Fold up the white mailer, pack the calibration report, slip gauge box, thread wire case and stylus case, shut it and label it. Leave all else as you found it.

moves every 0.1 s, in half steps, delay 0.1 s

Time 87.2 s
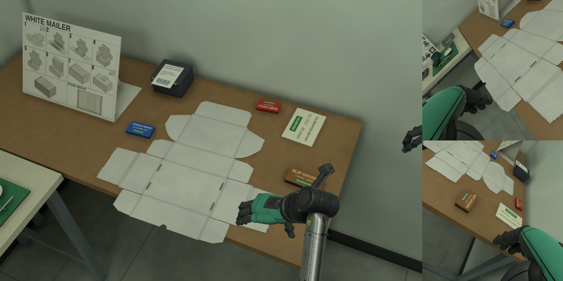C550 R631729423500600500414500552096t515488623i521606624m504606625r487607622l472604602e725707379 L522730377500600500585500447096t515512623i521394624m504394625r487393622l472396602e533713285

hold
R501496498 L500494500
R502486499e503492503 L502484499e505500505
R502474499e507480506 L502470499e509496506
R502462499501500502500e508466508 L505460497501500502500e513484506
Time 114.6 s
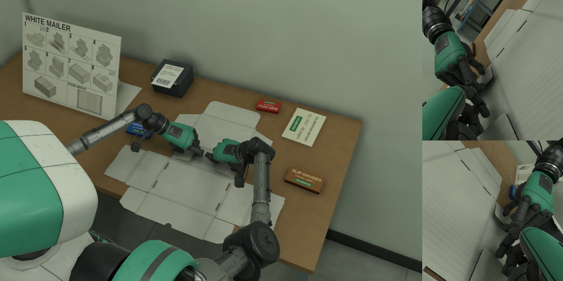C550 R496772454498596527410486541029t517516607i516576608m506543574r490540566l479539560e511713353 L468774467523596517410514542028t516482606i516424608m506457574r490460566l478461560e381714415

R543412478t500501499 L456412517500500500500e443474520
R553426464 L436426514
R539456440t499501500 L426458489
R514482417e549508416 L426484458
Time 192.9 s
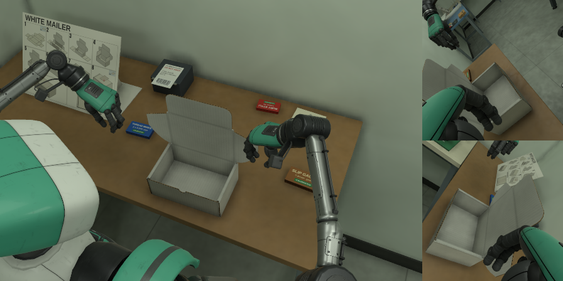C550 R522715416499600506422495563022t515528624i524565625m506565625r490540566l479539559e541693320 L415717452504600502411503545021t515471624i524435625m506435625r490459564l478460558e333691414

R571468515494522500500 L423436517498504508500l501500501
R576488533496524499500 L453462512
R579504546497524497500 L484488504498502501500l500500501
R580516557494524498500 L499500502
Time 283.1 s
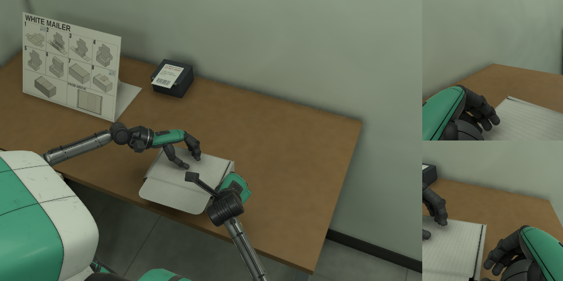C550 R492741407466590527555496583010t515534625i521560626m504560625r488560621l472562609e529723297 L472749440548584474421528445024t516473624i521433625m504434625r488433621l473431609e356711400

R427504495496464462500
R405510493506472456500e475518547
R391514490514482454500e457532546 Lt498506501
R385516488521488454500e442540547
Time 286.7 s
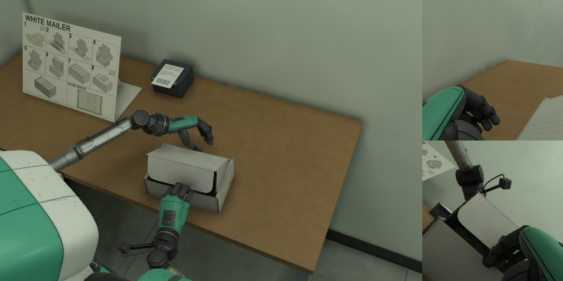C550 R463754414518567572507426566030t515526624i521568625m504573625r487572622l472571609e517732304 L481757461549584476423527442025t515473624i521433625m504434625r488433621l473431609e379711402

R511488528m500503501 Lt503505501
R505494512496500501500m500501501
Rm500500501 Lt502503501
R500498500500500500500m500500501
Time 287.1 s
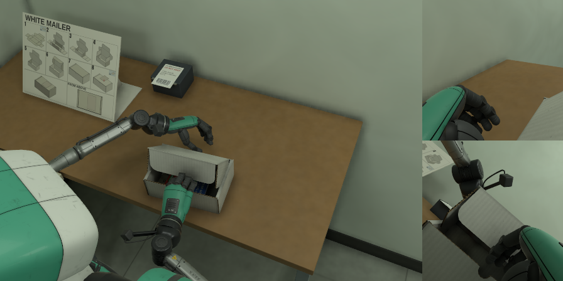C550 R465752418517571569508429570031t515525624i521569625m504573625r487570622l472571609e517731307 L481757461549584476424527442026t516474625i521433625m504434625r488433621l473431609e380711402

R500500500m500499501
Rm500499501 Lt502502500
Rm500499501
R502510501498500501500m500499500 Lt501501500
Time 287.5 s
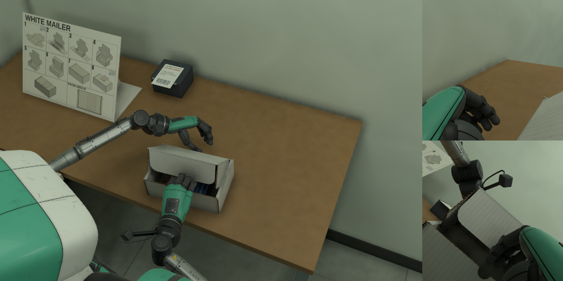C550 R465752418517570569508429570030t515525624i521569625m504571626r487570622l472571609e517731307 L481757461549584476424527442026t516474625i521433625m504434625r488433621l473431609e380711402

R501522502493500502500m500499500
R501528502491500502500m500498499 L503488503t501501500
R502524501493500502500 L506470510
R500516500 L503442503t500500499
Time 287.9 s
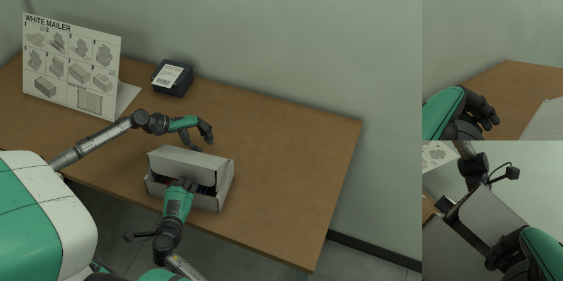C550 R465757418516573566509432573029t515525624i521569626m504569626r487570622l472571609e516732307 L481755461549584475423527442026t516474625i521433625m504434625r488433621l473431609e380711402

L495424488t499498499e456474517
L478432473t499498500e434478514
Rm499500500 L461456461
Ri500498499 L461476452
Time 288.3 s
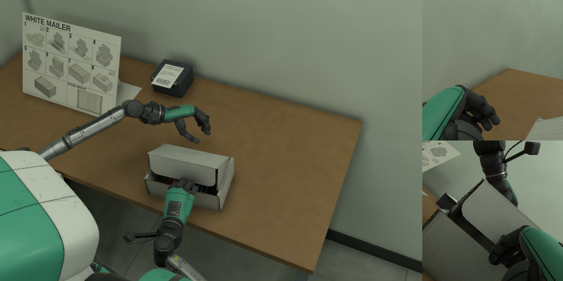C550 R465758418516574566510433573029t515525624i521570626m504568625r487570622l472571609e516732307 L479742458549584476424528441024t516473624i521433625m504434625r488433621l473431609e372706405

Ri500497499 L470486449
L481500454
Ri500497500m500501500 L488514466
L492520477
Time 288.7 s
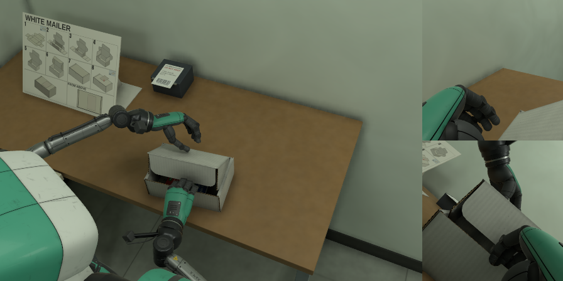C550 R465758418516574566510433573029t515525624i521570625m503568625r487570622l472571609e516732307 L473740448549584476424528441024t516472625i521433625m504434625r488433621l473431609e359706404

R500498500 L494520484
R500490500502500501500 L495522486t499505501
R501484498504500499500m501502500 L498520491t499506501
R499478496 L500514494t499507501
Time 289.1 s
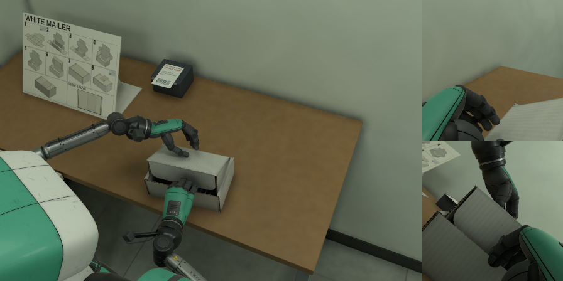C550 R465757418516573566510432573028t515525624i521568625m504567625r487570622l472571609e516732307 L472743445549584476424528442020t516468624i521433625m504434625r488433621l473431609e356708402

R496476491502500499500m500503501 L500512494t499508501
R492472477500500500500i500501500e509494496 L496514491
R487472461493500502500e513492489 L495518488t499509502
R499470456485492502500 L494522484t499510502
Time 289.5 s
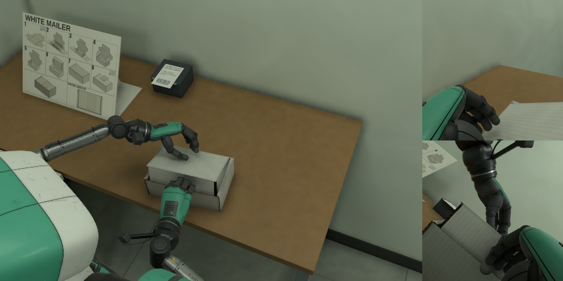C550 R464752414516573567510431572028t515525624i521567625m504569626r487570622l472571609e517731306 L471745444549584476424528442021t515470623i521433625m504434625r488433621l473431609e356708402

R517470459477484500500i500501500m500499500 L494524482
R540472467471474499500 L493526480t499507501
R556476476469466498500m500499499 L494524482
R567476483469462498500 L495520486
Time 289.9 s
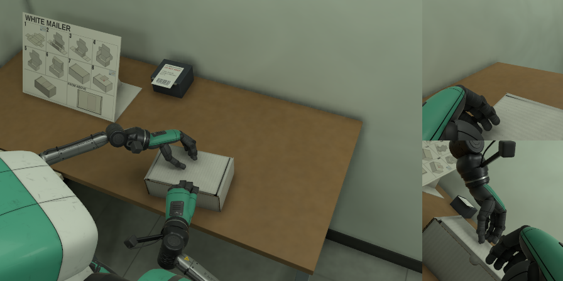C550 R468746406507583555498445584029t515525624i521569625m504569626r487570622l472571609e527723302 L470750440549584476424528442026t515474625i521433625m504434625r488433621l473431609e354710400

R568476485467462499500 L496514493
R566478485467464499500 L489494495
R564478486471466501500 L482466499
R564478492475468500500 L463448500505508503500e465468505
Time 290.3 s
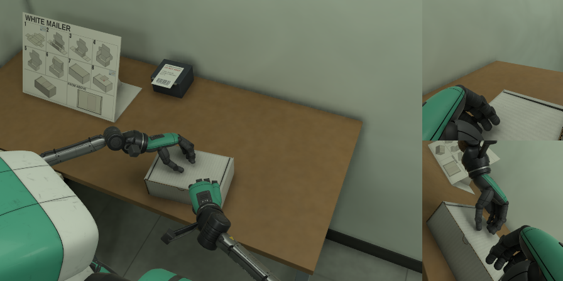C550 R481743401497594535473466590029t515525624i521569625m504569625r487570622l472571609e542701297 L468749439549584475424527442028t515476625i521433625m504434625r488433621l473431609e351710399

R565480497479470501500t500501500r500499500l500499500 L438454494513520512500t500497500
R572486511487476503500t500503500i500499500r500498500 L416470488518528517500t501495499
R582492526497482505500t501508498i500496499m500499499 L405482483522534520500t501495499
R590498543506488508500t500502500i500499500m500499500 L400490480523538523500
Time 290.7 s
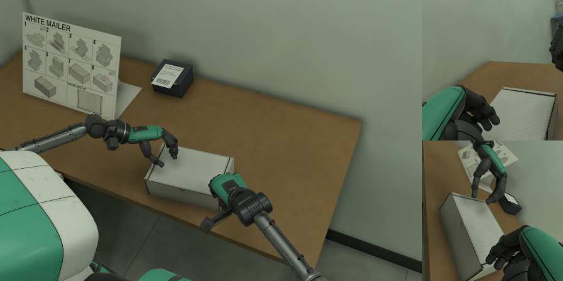C550 R495739401490597522456476586026t515527624i521568625m504569625r487568622l472570609e547688294 L453741437538590478414525456026t515474625i521433625m504434625r488433621l473431609e342703399

R591502553516496510500t500498500 L400494478522540525500
R569504543516500510500 L400494478524540525500
R532502519 L398494477524540525500
L397494477522538525500
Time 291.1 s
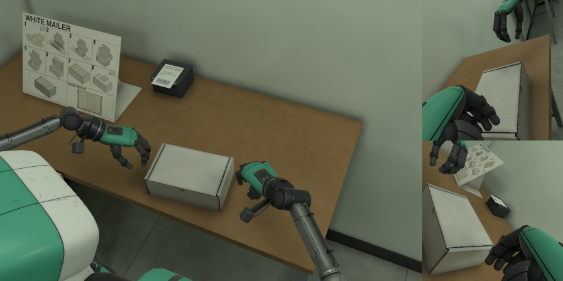C550 R511740411483594530455466582026t515527624i521567625m504568625r487568622l472570609e546689296 L431740433516598488402514486024t515473624i521433625m504434625r488433621l473431609e330696395

L397494475522538525500
L424496482516530517500
R500502500 L467496493506516508500
R502502501
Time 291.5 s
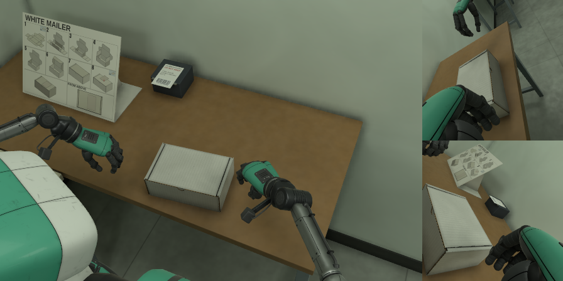C550 R511739411483594530455465582026t515527624i521567625m504568625r487568622l472570609e546689296 L413739429501600500400501510024t515473624i521433625m504434625r488433621l473431609e320688388

L501500502499500502500
hold
hold
hold
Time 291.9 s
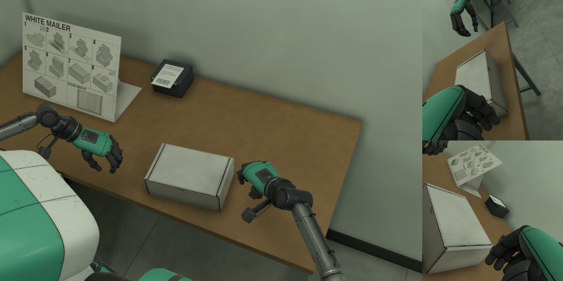C550 R511740411483594530455465582026t515527624i521567625m504568625r487568622l472570609e546689296 L413739429500600500401500510024t515473624i521433625m504434625r488433621l473431609e320688388

hold
R498500499
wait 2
R497498505
R490500539506502502500e498508532
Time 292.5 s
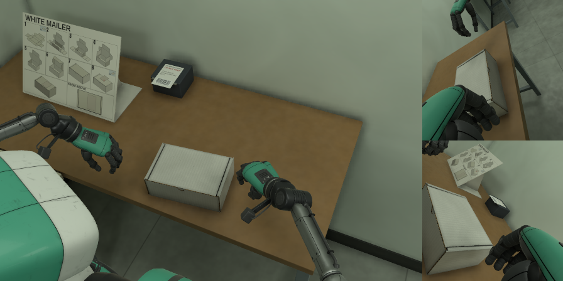C550 R511740411483594530455465582026t515527624i521567625m504568625r487568622l472570609e546689296 L413739429500600500401500510024t515473624i521433625m504434625r488433621l473431609e320688388

R480504575511506505500e490522560
R477504595513508506500e484530576
R474504599513508506500e477530577
R474504597513506506500e472532575
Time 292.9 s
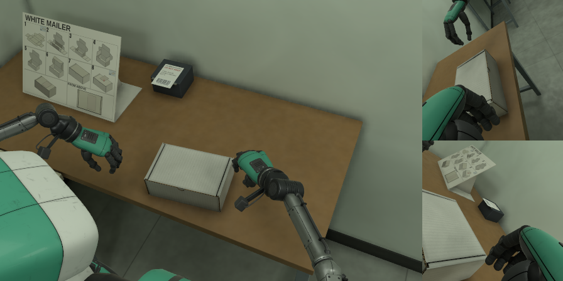C550 R508740424482591536458459581026t515527624i521567625m504568625r487568622l472570609e544693307 L413739429500600500401500510024t515473624i521433625m504434625r488433621l473431609e320688388

R474504597515508506500e465530578
R476506597515508506500
R476504597513508506500
R474506597513508506500
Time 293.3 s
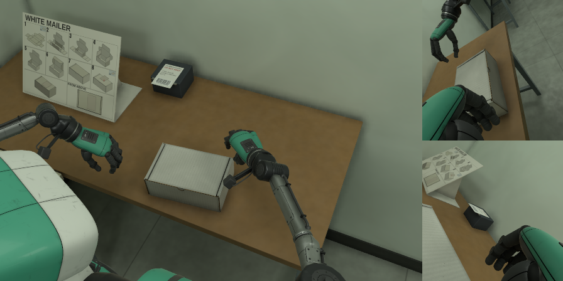C550 R502741445479587545464450579026t515527624i521567625m504568625r487568622l472570609e537700323 L413739429500600500401500510024t515473624i521433625m504434625r488433621l473431609e320687388

R476504591514508504500
R485504556510506503500
R497502520
hold
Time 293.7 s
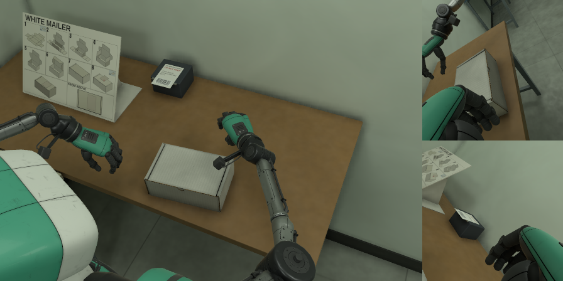C550 R497742463478582552469443576026t515527624i521567625m504568625r487568622l472570609e525706337 L413740430500600500401500510024t515473624i521433625m504434625r488433621l473431609e320688388

R502498499
hold
hold
R499500502
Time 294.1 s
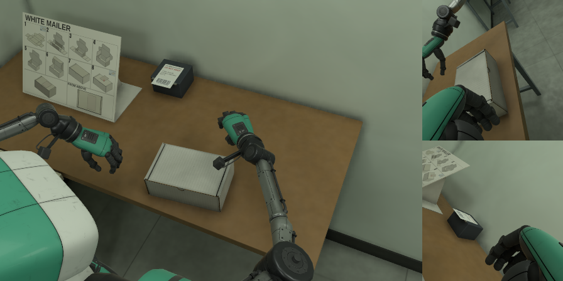C550 R498742463478582553470443576026t515527624i521567625m504568625r487568622l472570609e525706337 L413739429500600500401500510024t515473624i521433625m504434625r488433621l473431609e320687388

hold
hold
hold
B501501501
B506505504
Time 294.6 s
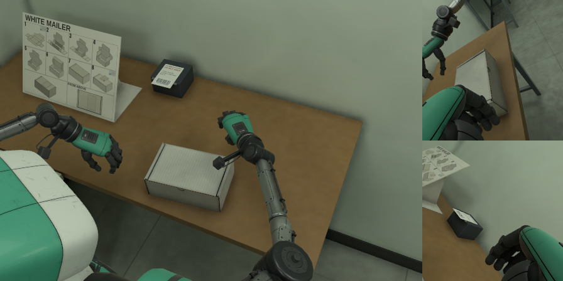C550 R497742463479582553470443576026t515527624i521567625m504568625r487568622l472570609e525706337 L413739429500600500401500510024t515473624i521433625m504434625r488433621l473431609e320688388

R499500502 B514511508
B521516512
B526521516
B531525520
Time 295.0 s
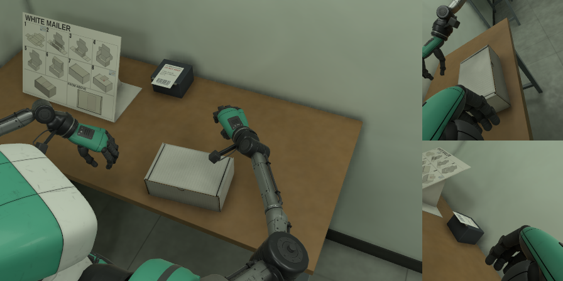C550 R491742473477582553468442575026t515527624i521567625m504568625r487568622l472570609e521707351 L408739437500600500400500508024t515473624i521433625m504434625r488433621l473431609e315687395

L498500501 B535528522
B537529523
B538530523
B537530523
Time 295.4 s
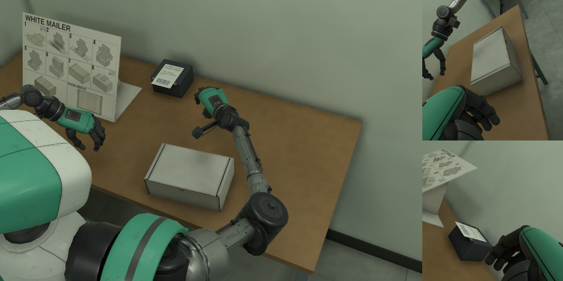C550 R475742496474582551463442573026t515527624i521567625m504568625r487568622l472570609e513706376 L394739454500600500400500501024t515473624i521433625m504434625r488433621l473431609e305687407

B535528522
B532525519
R501496496 B527521516
B521516513
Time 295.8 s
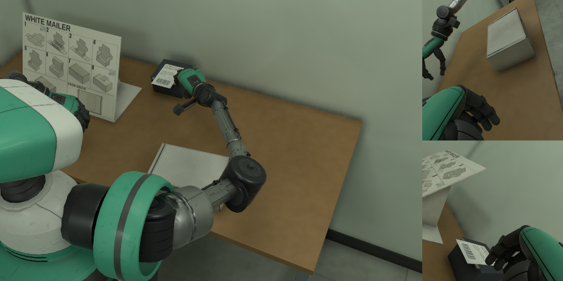C550 R460742515471582549459443571026t515527624i521567625m504568625r487568622l472570609e506706394 L382740469500600499400500495024t515473624i521433625m504434625r488433621l473431609e297687414

B514510509
B507505504
hold
hold
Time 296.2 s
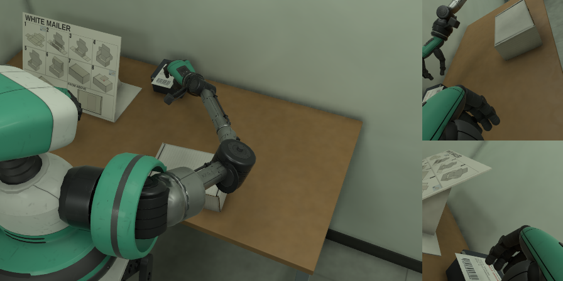C550 R453742524470582548457443570026t515527624i521567625m504568625r487568622l472570609e502706404 L376740476500600499400500493024t515473624i521433625m504434625r488433621l473431609e292687419

hold
hold
hold
R495530503512498507500
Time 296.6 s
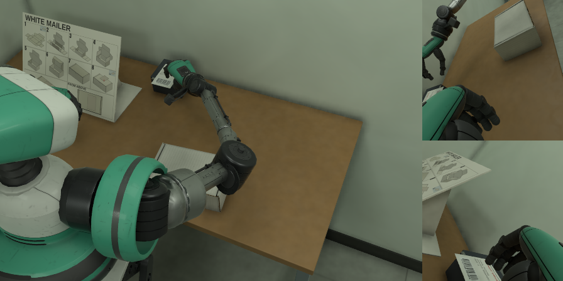C550 R453742524470582549457442570026t515527624i521567625m504568625r487568622l472570609e502706404 L376739475500600500400500493024t515473624i521433625m504434625r488433621l473431609e292687419

R495560503525498515500
R494570507523500514500
R489548520516502509500
R480526530507500504500
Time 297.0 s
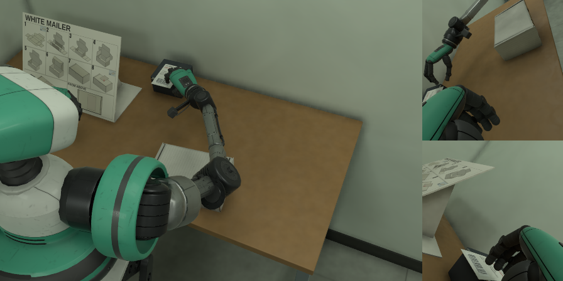C550 R452750525463572558461431561026t515527624i521567625m504568625r487568622l472570609e490720402 L376739475500600500400500493024t515473624i521433625m504434625r488433621l473431609e292688419

R475514533
R483502524
R494500509
hold
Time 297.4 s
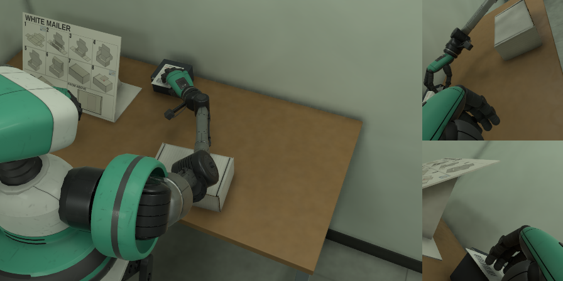C550 R448754531461570560463428559026t515527624i521567625m504568625r487568622l472570609e479718409 L376739476500600500400500493024t515473624i521433625m504434625r488433621l473431609e292687419

Ri500499500m500499500r500498500l500498500
Rt500504500i500495500m500496500r500495500l500495500
Rr500495500l500495500
Ri500495500m500496500r500495500l500495500
